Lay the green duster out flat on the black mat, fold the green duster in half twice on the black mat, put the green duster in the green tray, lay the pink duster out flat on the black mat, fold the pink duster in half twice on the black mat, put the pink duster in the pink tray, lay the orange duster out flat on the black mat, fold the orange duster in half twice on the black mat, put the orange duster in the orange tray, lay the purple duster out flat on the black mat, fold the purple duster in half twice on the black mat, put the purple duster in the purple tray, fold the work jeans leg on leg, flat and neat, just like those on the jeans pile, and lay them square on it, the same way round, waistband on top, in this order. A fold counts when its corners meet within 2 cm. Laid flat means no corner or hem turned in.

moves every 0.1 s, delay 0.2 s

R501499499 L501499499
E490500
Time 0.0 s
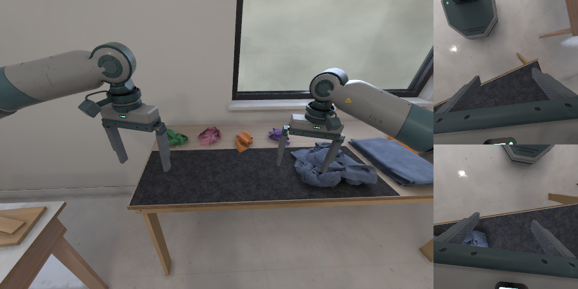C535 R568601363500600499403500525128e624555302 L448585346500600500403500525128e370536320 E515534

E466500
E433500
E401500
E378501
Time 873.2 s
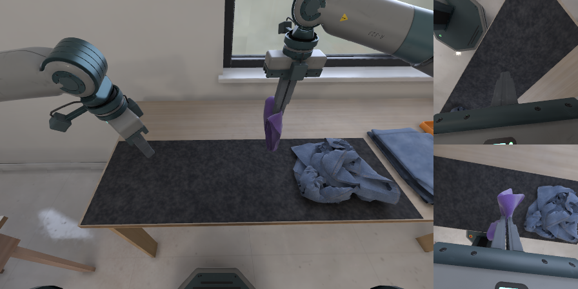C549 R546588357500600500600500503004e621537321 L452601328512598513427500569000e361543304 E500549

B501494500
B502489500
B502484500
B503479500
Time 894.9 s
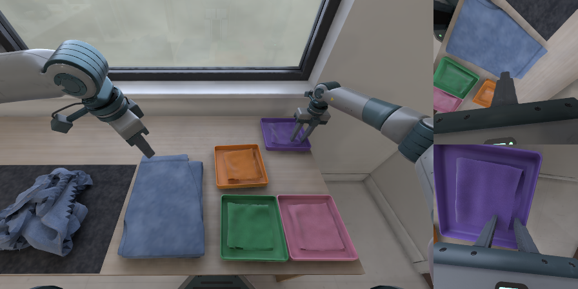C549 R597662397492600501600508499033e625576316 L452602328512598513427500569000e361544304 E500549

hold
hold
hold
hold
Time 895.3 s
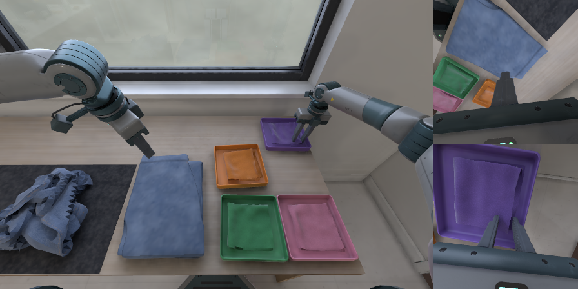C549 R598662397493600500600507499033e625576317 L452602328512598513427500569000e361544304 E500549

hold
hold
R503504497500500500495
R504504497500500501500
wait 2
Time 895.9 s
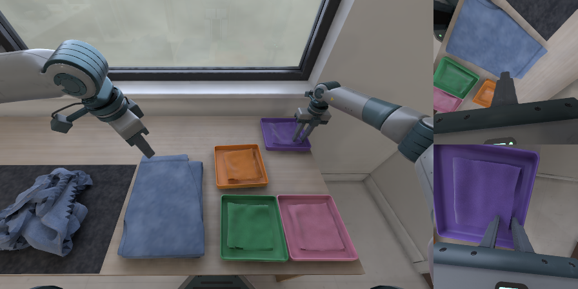C549 R598662397493600501600507499028e625576316 L452602328512598513427500569000e361543304 E500549

hold
hold
hold
R504504498499500500495
R505505499
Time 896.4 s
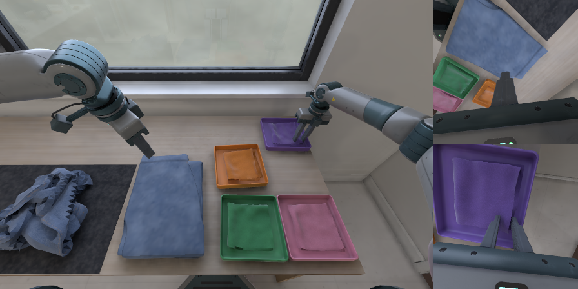C549 R599662397492600501600508499028e625576316 L452602328512598513427500569000e361544304 E500549

hold
R504505498
hold
hold
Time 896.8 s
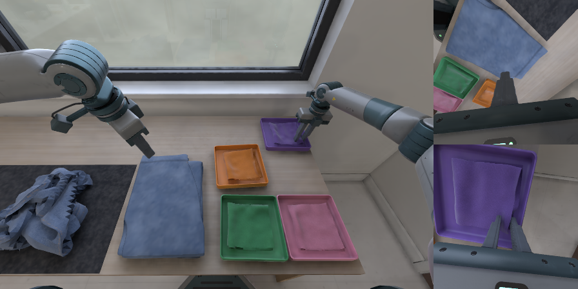C549 R599662397491600500600509499023e625576317 L452602328512598513427500569000e361544304 E500549

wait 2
R501498498
R500490497500500499500
R500480495500500497500e505487500
R500471492500500496500
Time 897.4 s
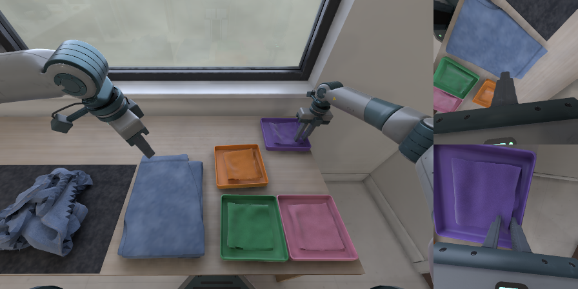C549 R600661397492600500600508499023e625576316 L452602328512598513427500569000e361544304 E500549

R501468486500498494500
R501471481500496494500
R501475478500490495500
R500479477500485497500
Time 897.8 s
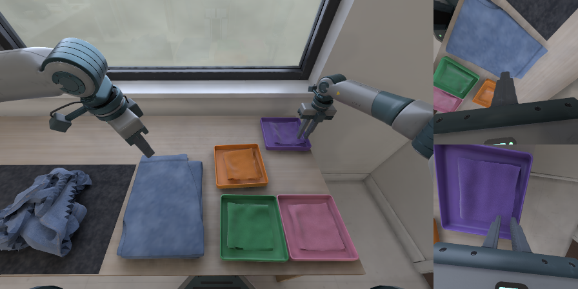C549 R600652394497600500600503501023e629570314 L452601328512598513427500569000e361543304 E500549

R500484478500480499500
R501487479500478500500
R502490482500477500500
R503492484499478500500
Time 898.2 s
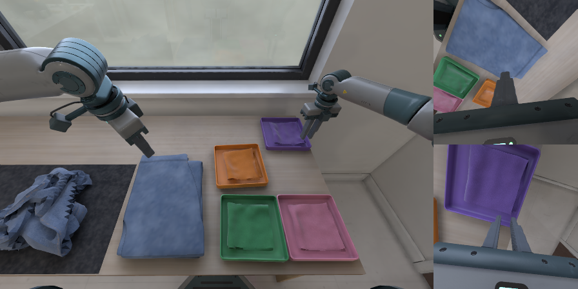C549 R600647387500600501598500519023e635566310 L452601328512598513427500569000e361543304 E500549

R503495487499482500500
R502497491499486500500
R501498494
hold
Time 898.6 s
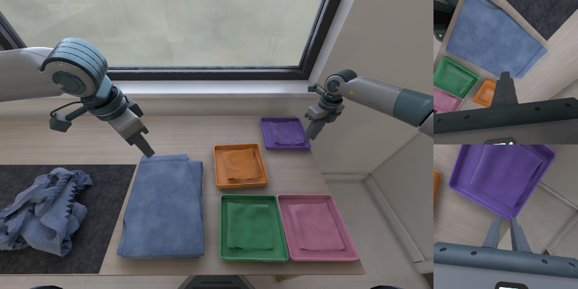C549 R601645383500600500592500540023e638565307 L452601328512598513427500569000e361543304 E500549

R500499498500498500500
R500499499
hold
hold
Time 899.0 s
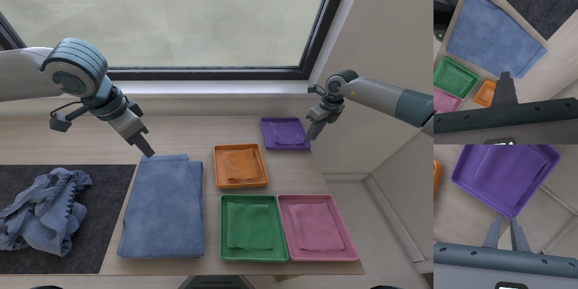C549 R601645383500600500590500543023e638565307 L452601328512598513427500569000e361543304 E500549

R496491496500496500537
R493483493500491500500
R488473489500485500500
R486466486500481500500
R484462484500478500500
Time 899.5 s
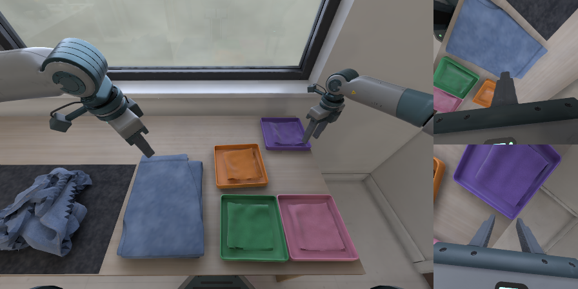C549 R600642382500600500588500548060e639564306 L452601328512598513427500569000e361543304 E500549

R483460484500477501500
R483462484500476500500
R484464485500476500500
R483469485500476500500
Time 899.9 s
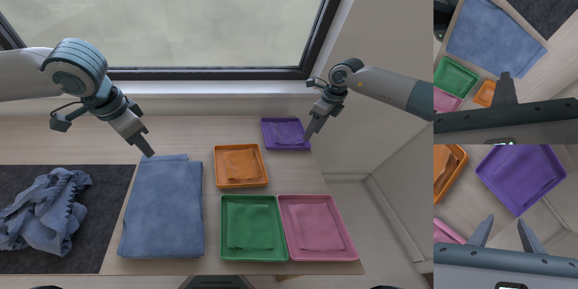C549 R595631378499600500574500567060e641559305 L452601328512598513427500569000e361543304 E500549

R483473484499476500500
R482477484499476500500e499487502
R481480484499476500500
R481482484499476500500
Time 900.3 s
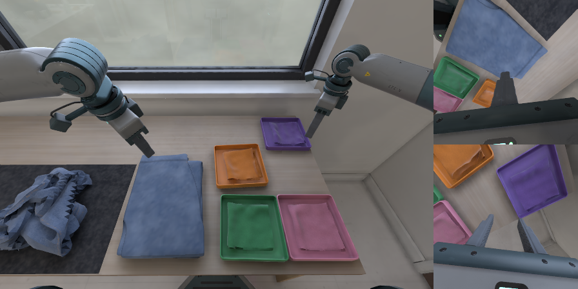C549 R590621373499600500554500584060e641555304 L452601328512598513427500569000e361543304 E500549

R482483485500477500500
R483484484500477500500
R483484483500477500500
R483484482500476500500
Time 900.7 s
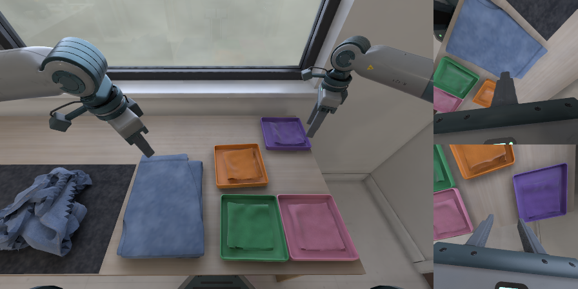C549 R584615369500600500530500595060e641552305 L452601328512598513427500569000e361543304 E500549

R482485482499476501500
R481486482499476501500
R481487481499476500500
R480487480500476500500
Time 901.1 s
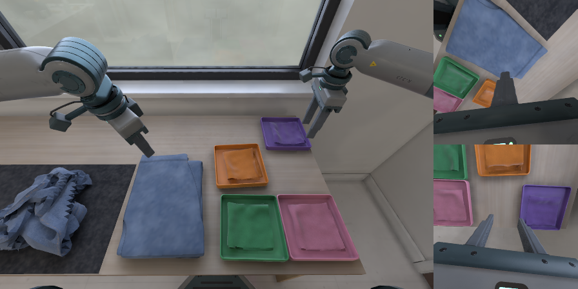C549 R578611364500600500505500600060e641550305 L452601328512598513427500569000e361543304 E500549

R480487480500476500500
R480487480500476500500
R481487479500477500500
R482488479500477500500
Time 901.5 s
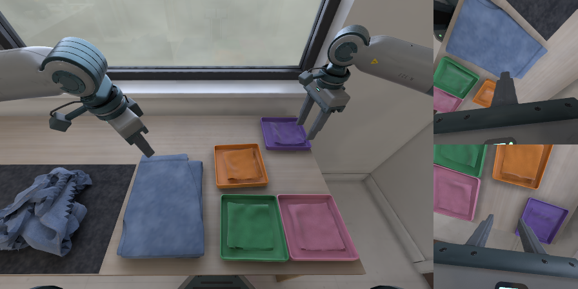C549 R572607358500600500478500598060e640549306 L452601328512598513427500569000e361543304 E500549

R482489480500476500500e495493505
R482490480499476500500
R482490479499476500500
R483491479499477500500
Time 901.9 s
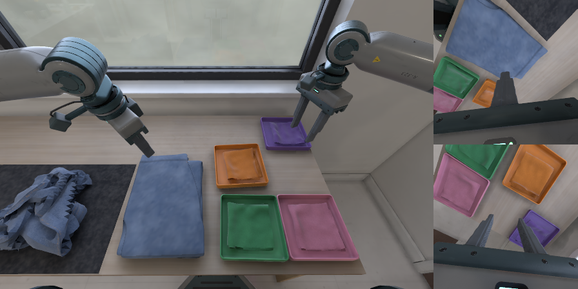C549 R566603352500600500454500589060e638547307 L452601328512598513427500569000e361543304 E500549

R483492479500476500500
R483493479500476500500
R483494478500476500500
R482495478500476500500
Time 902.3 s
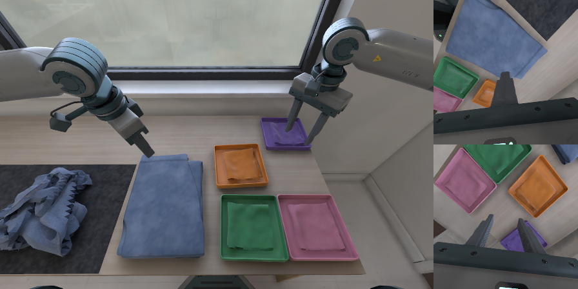C549 R560601345500600500433500574060e637546309 L452601328512598513427500569000e361543304 E500549

R481495477500477500500
R480497477499477500500
R480498477499477500500e490497510
R484499481499480500500
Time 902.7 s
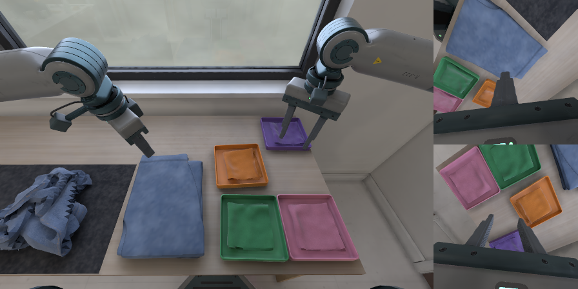C549 R554600338500600500416500554060e634545312 L452601328512598513427500569000e361543304 E500549

R488499485500485500500
R493499490500491501500
hold
hold
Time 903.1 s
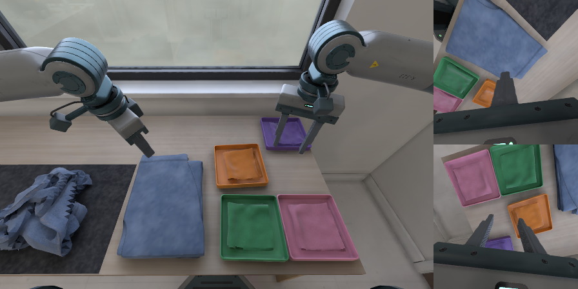C549 R550599333501600500406501535060e632544314 L452601328512598513427500569000e361543304 E500549

hold
hold
B500502500
B499506500
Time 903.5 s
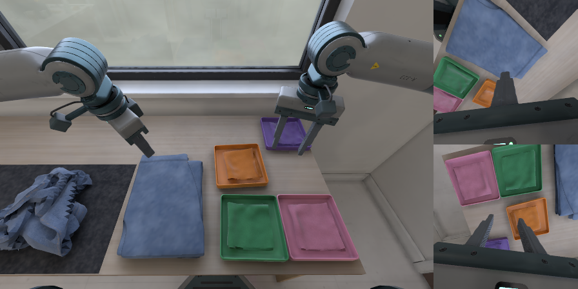C549 R549599332500600499406500533060e632544314 L452601328512598513427500569000e361543304 E500549

B497513500
B496521500
B495528500
B494535500
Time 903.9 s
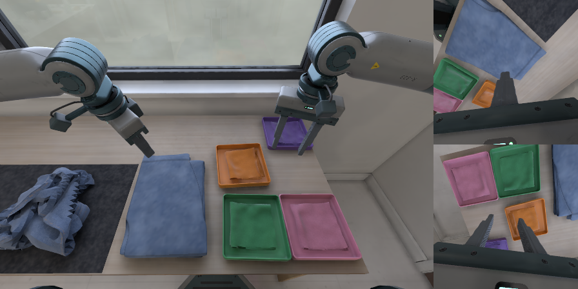C549 R549600332499600499406500533060e631544313 L451601328512598513427500569000e360543304 E500549

B492541500
B491547500
B490552500
B489556500
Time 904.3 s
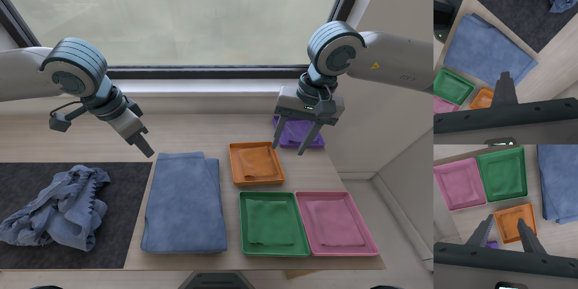C549 R549599332500600499406500533060e631544313 L452601328512598513427500569000e361543304 E500549

B489560500
B488564500
B487567500
B487569501
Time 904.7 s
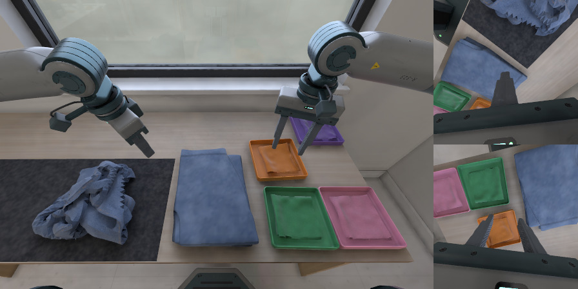C549 R549599332500600499406500533060e632544314 L452601328512598513427500569000e361543304 E500549

B487571501
B487572500
B487571500
B487570500
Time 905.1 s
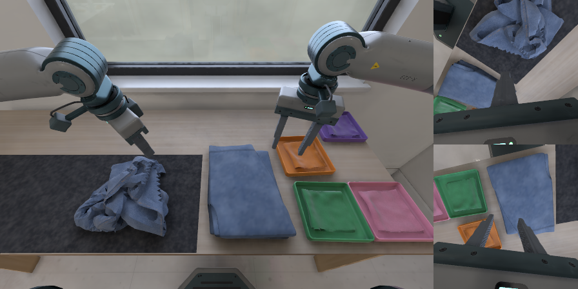C549 R549599332500600499406500533060e632544314 L452601328512598513427500569000e361543304 E500549

B487568500
B487566500
B488563500
B489560500
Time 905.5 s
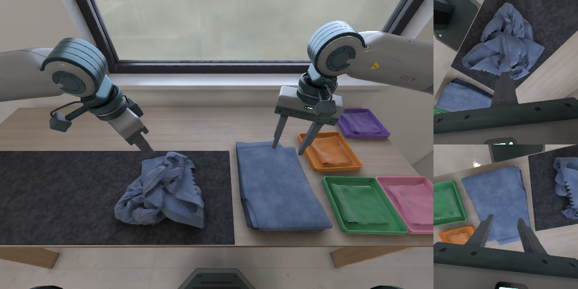C549 R549599332500600499406500533060e632544314 L452601328513598513427500569000e361543304 E500549

B490556500
B490550500
B491544500
B493539500
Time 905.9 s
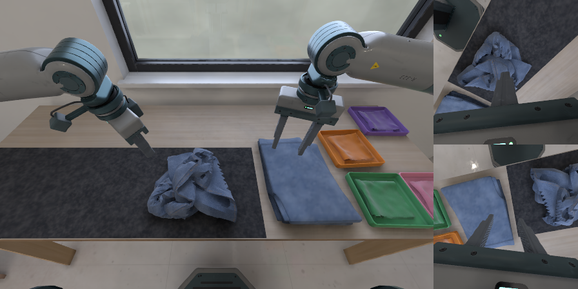C549 R549599332500600499406500533060e633544314 L452601328513598513427500569000e362543304 E500549

B494533500
B495526500
B496519500
B498512500
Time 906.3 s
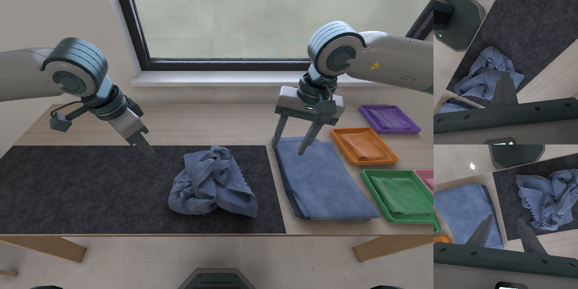C549 R549599332500600499406500533060e633544314 L452601328513598513427500569000e362543304 E500549

hold
hold
hold
hold
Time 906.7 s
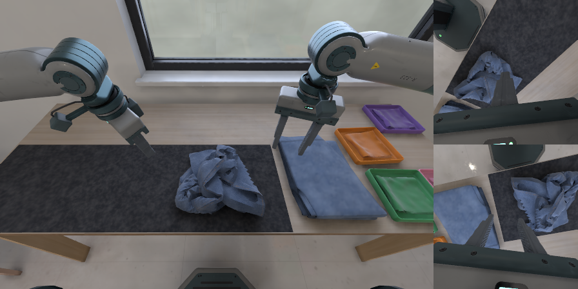C549 R549599332500600499406500533060e633545314 L452601328513598513427500569000e362543304 E500549

hold
hold
R501502498500504500488
R503506497500509500500
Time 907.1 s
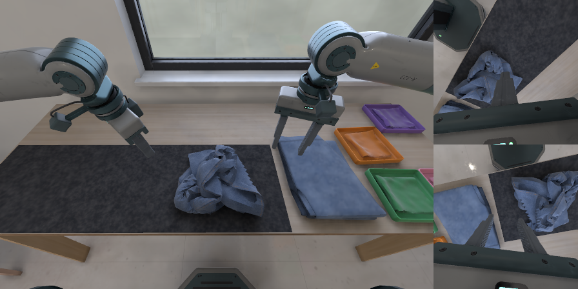C549 R549599332500600499406500533060e632544314 L452601328512598513427500569000e361543304 E500549

R505511496500516500500
R506513495500520500500
R506515494500523500500
R506515494500523500500
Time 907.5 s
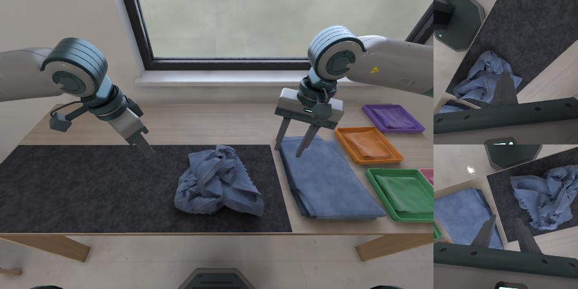C549 R550602331500600499411500546048e633546313 L452601328512598513427500569000e361543304 E500549

R506515493500524500500
R506515493500524500500
R505515492500524500500
R505515492500524500500
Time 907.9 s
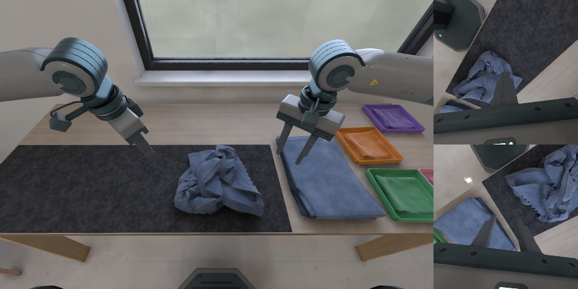C549 R552607330500600499426500567048e635549311 L452601328512598513427500569000e361543304 E500549

R505514492500524500500e505505495
R504514492500524500500
R503515491500524500500
R502515491500524500500
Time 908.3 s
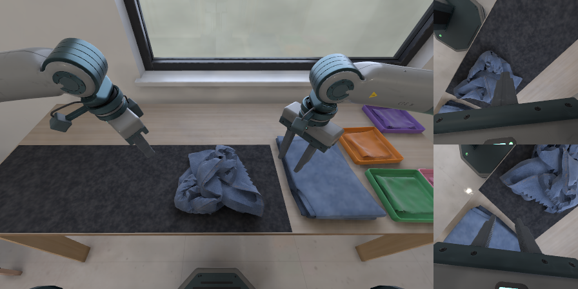C549 R554613328500600499446500584048e637551309 L452601328512598513427500569000e361543304 E500549

R501514492500524500500
R501514492500524500500
R500513491498523503500
R499513490496521506500
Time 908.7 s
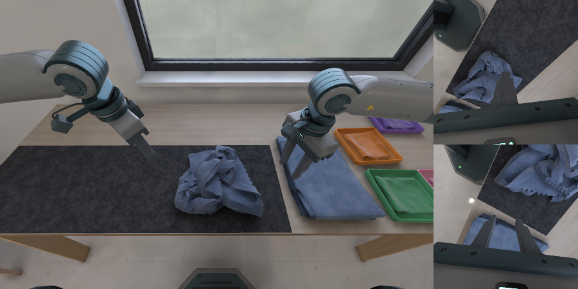C549 R554618325499600499470501595048e638554308 L452602328512598513427500569000e361544304 E500549

R498513490494519510500
R496513489493518513500
R496513490492517514500
R495512490492517515500
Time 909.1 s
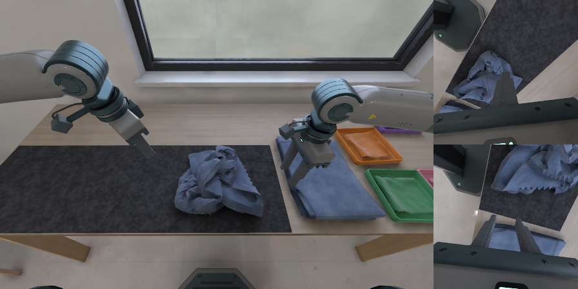C549 R554622323490599495491504600048e642558303 L452602328512598513427500569000e361544304 E500549

R495512490492517515500
R495512490492517516500
R495512489492517516500
R495511488491517516500
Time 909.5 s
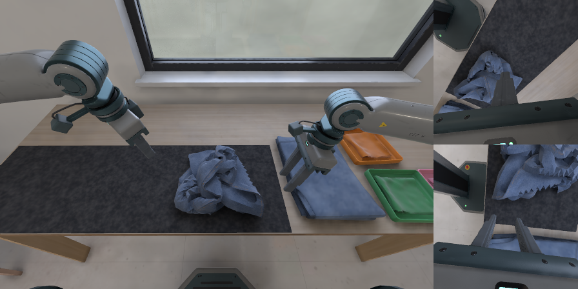C549 R553626320473596489508514599048e649563294 L452602328512598513427500569000e361544304 E500549

R495510489492517515500
R494510489492517515500
R493510489492517515500
R493510489492516516500
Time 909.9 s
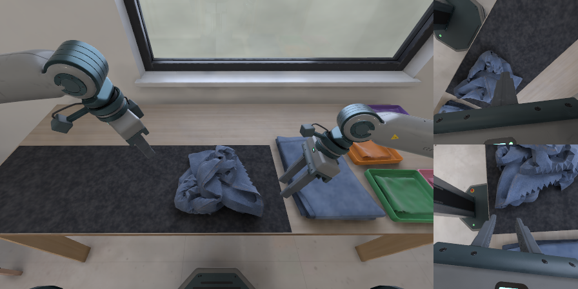C549 R551630317455589487523525594048e655566283 L452602328512598513427500569000e361544304 E500549

R493509489492516516500
R494509489492517516500
R494509490491517515500
R494509490491517515500
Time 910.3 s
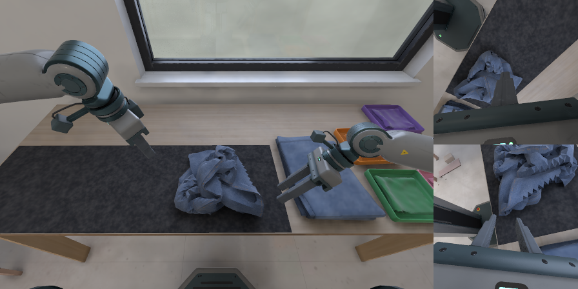C549 R549634313439578489534539586048e659568272 L452602328512598513427500569000e361544304 E500549

R494509490491517515500
R494509491492517515500
R496507493494514512500
R497505495495511509500
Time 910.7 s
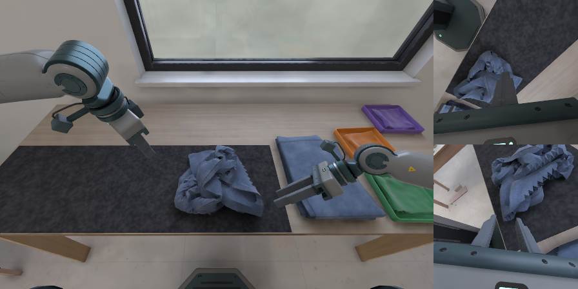C549 R547637310425566494541553574048e662569264 L452602328512598513427500569000e361544304 E500549

R498503497
hold
hold
hold
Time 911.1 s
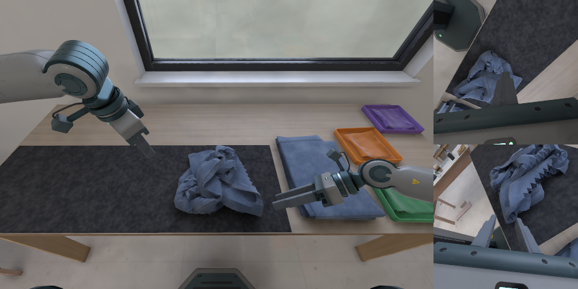C549 R547639309420560498543560568048e663569260 L452602328512598513427500569000e361544304 E500549

hold
hold
hold
R499499498
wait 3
R496506499500500501512
R491512499
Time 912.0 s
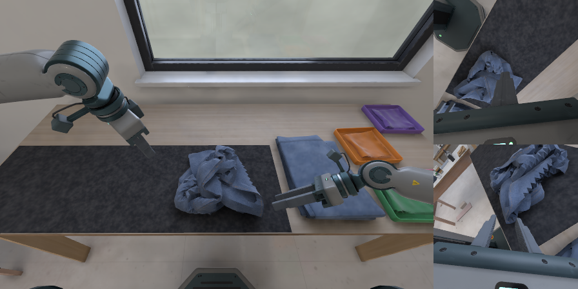C549 R546639309420560498544560567048e663569260 L452602328512598513427500569000e361544304 E500549

R483520499e493515518
R476524499
R470526499
R467525498
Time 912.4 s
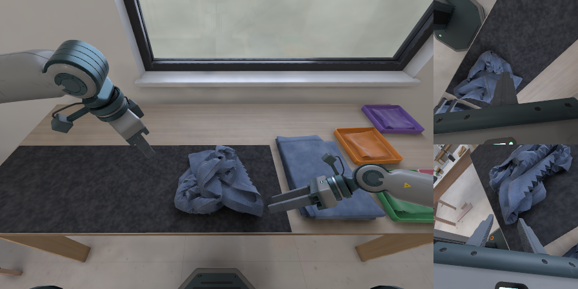C549 R542643309419559498543560567060e661573264 L452601328512598513427500569000e361543304 E500549

R470520498
R477515498
R486508499
hold
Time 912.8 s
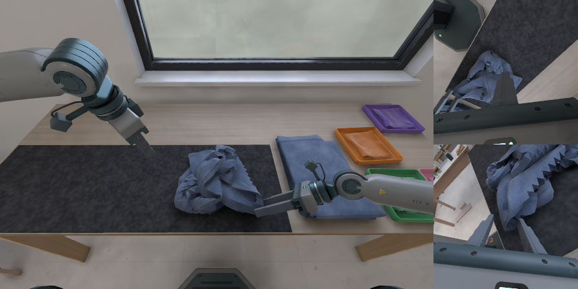C549 R533650308419559498543560567060e657580271 L452601328512598513427500569000e361543304 E500549

hold
hold
hold
R499499499500500500460
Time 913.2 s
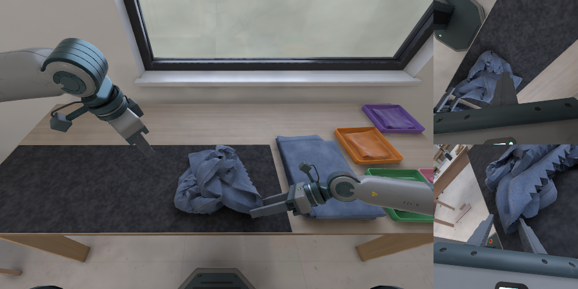C549 R531651308420559498543560567060e656581273 L452601328512598513427500569000e361543304 E500549

R499499499500500500460
R499499499501500500460
R500499499501500500490
R500500499500500500494
R500500499500500500495
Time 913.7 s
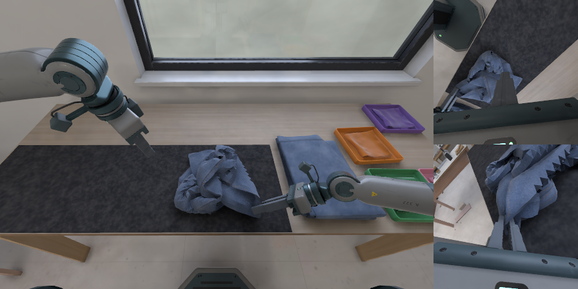C549 R531651308419559499543560567011e656581273 L452601328512598513427500569000e361543304 E500549

hold
hold
hold
hold
hold
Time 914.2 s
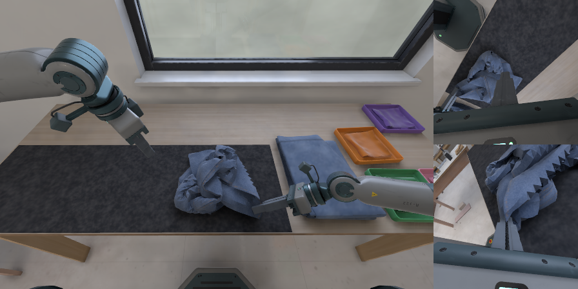C549 R531652308419559499543560568003e656581273 L452601328512598513427500569000e361543304 E500549

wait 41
R497490503 L497498500501501499540
R494479508 L494497500501502498540
R491465515 L489496501502504496540
R488455519 L485495501503505495500
R485448522501499500500e495484523 L483494501504505495500
R482445523504498500500 L484493501504505495500
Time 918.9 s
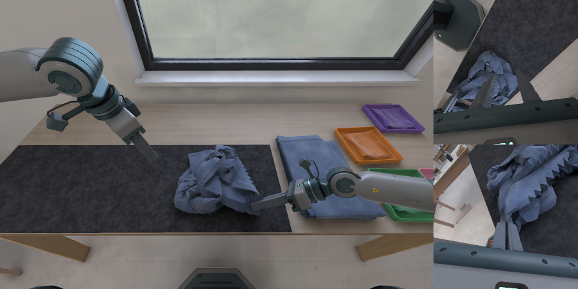C549 R530645311419559499543560567003e656579275 L450600328515598514429501571049e357544300 E500549

R481444523509495501500 L485493501504505494500
R480444522513492503500 L485494502504505494500
R480446523517489504500 L484494502504506494500
R479448525519488505500 L483494502504506494500
